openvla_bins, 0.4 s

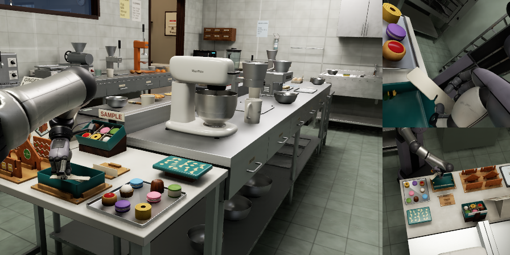R -356 145 942, 6 98 20, 12 19 -98, 12, tips 15 22 91, 15 55 92, 5 38 55, -8 35 49. Base. Camera 441, 4 -97 -25

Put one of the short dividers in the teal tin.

128 136 130 142 130 124 0 128 128 128 128 128 128 128 128 128 128 128 128 128 128 128
